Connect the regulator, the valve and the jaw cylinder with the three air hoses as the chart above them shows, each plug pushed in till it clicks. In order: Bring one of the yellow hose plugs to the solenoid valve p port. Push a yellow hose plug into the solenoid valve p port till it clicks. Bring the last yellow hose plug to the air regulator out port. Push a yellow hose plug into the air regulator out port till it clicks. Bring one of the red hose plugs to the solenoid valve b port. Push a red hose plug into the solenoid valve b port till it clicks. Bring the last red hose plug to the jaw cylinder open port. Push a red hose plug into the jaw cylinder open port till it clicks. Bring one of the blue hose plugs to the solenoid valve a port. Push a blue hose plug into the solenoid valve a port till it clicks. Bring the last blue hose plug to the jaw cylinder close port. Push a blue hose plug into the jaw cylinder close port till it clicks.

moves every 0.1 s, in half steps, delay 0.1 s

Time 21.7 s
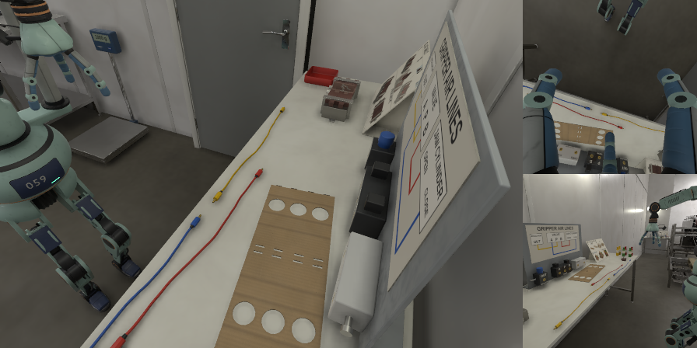C543 R389574403501600500553499585142t500418647i571541647m429541647e306490423

hold
B502501500
B507505502
B513510504
B520516506
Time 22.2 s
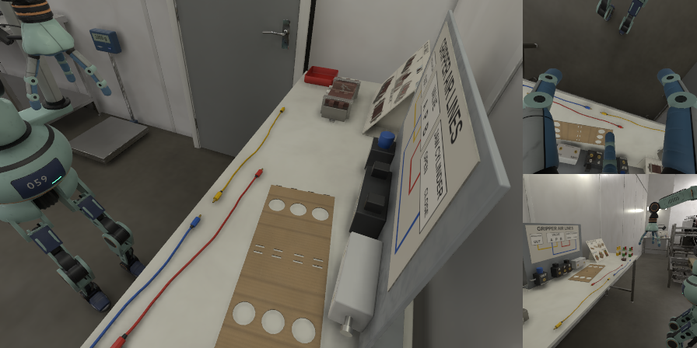C543 R390574404501600500553499585142t500418647i571541647m429541647e307490423

B526520507
B532525509
B537528510
B541531511
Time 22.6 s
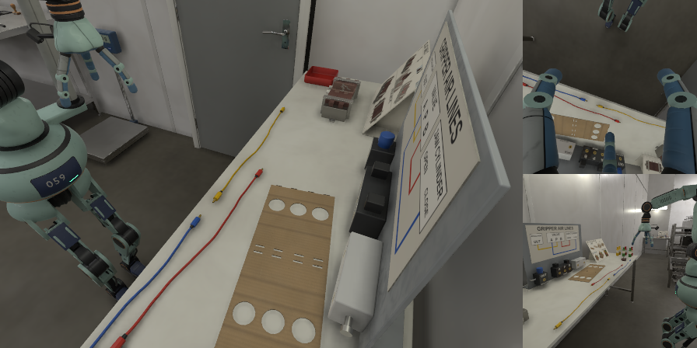C543 R406574407501600500551499586142t500418647i571541647m429541647e321490424

B544534512
B546536512
B547536513
B548537513
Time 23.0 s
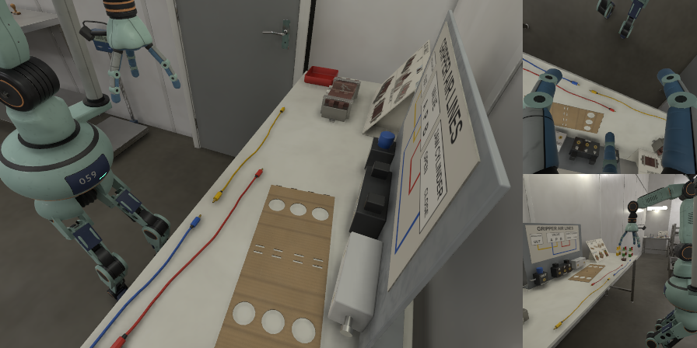C543 R432574414501600500547499588142t500418647i571541647m429541647e345490428

B547537513
B547537513
B544534513
B541532511
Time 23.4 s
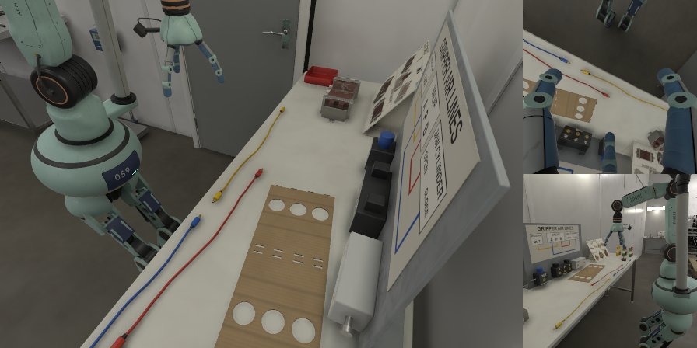C543 R458574422501600500544499590142t500418647i571541647m429541647e371490432

B538529510
B534526509
B527521508
B521517506
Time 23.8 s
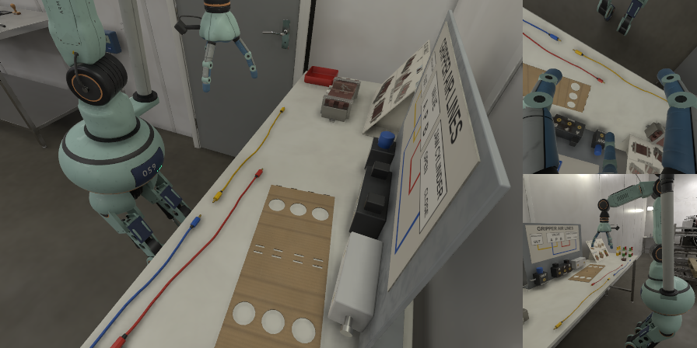C543 R478574429501600500541500591142t500418647i571541647m429541647e391490436

B515511504
B509506502
hold
hold
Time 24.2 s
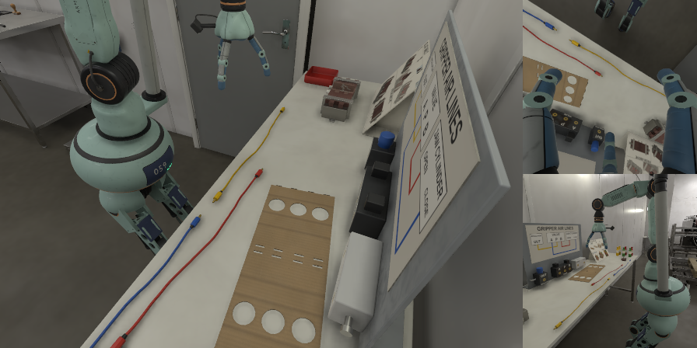C543 R485574431501600500540499592142t500418647i571541647m429541647e400490438

hold
hold
hold
hold
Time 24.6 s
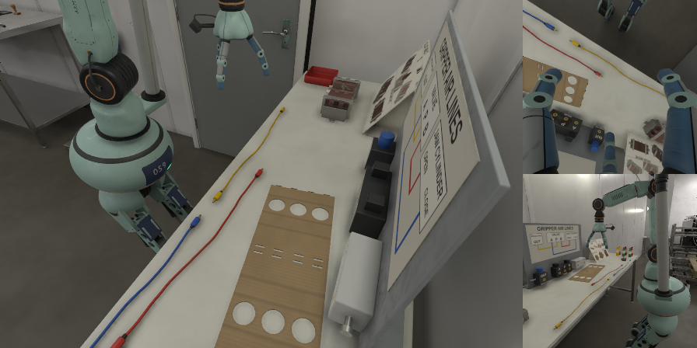C543 R485574431501600500540499592142t500418647i571541647m429541647e400490438

hold
hold
R500506500
R500516500e500516500
R498528501e500532500
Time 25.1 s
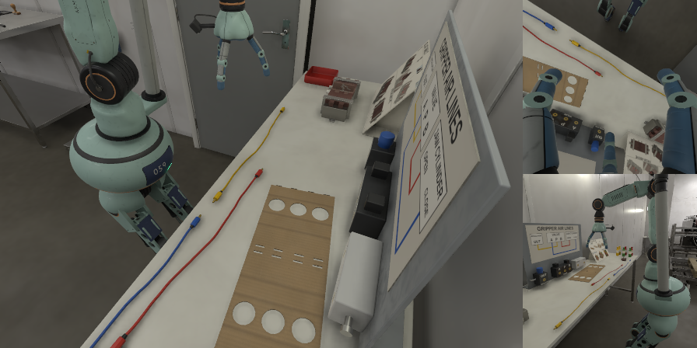C543 R485574431501600500540499592142t500418647i571541647m429541647e400490438

R496536501e498544499
R498540501500500500500e500544500
R502550499e502544499
R504546499e500542500
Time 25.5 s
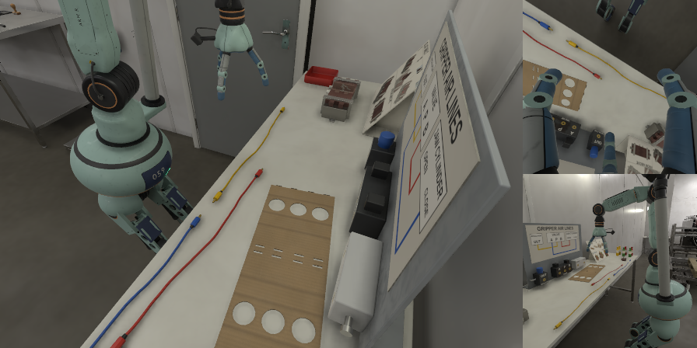C543 R484583431500600501540499592142t500418647i571541647m429541647e400498438

R500540500e500542500
R500536500e498540499
R500540500e500540500
R502542499e500538500
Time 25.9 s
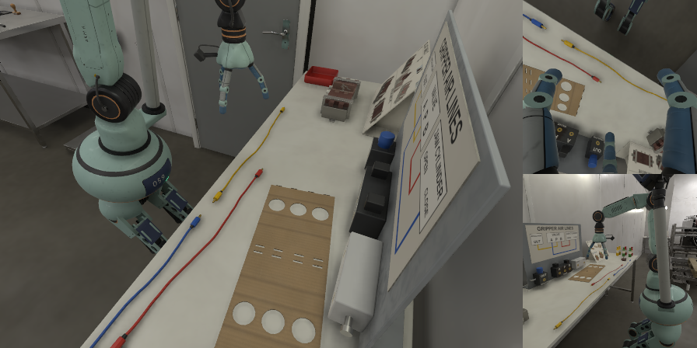C543 R485592431500600501540499592142t500418647i571541647m429541647e401507438

R500540500e499538498
R500540500e499538498
R500538500e499538498
R502542499e499540498
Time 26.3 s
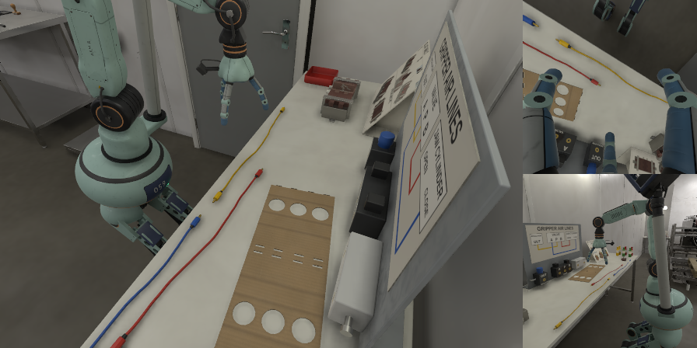C543 R485601431500600501540499592142t500418647i571541647m429541647e401516438

R502542499e499542498
R500542500e499542498
R500544500e499542496
R500542500e499542496
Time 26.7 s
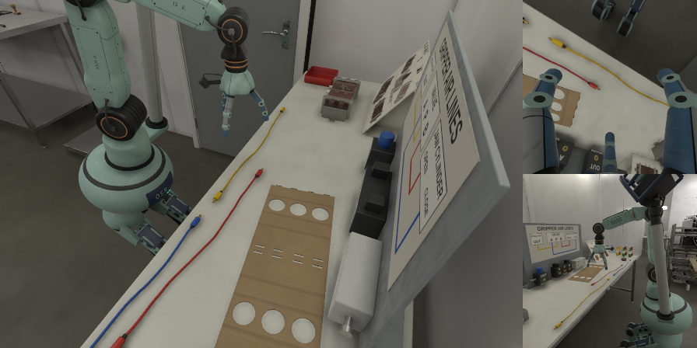C543 R485610431500600501540499592142t500418647i571541647m429541647e401525437

R502540499e499542496
R500540500e499544496
R500536500e496544495
R500526500e493544496
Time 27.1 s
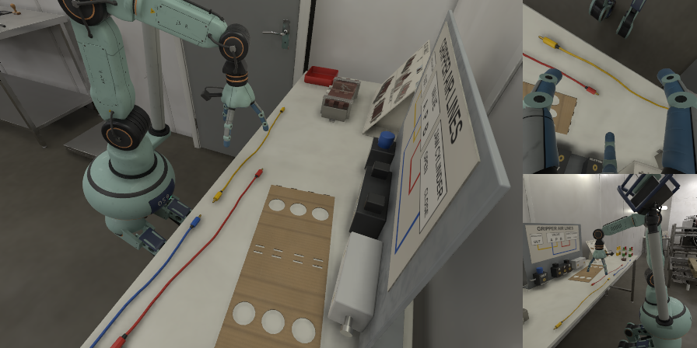C543 R485619431500600501540499592142t500418647i571541647m429541647e401534436

R500516500e494530495
R498506501500500500500
hold
hold
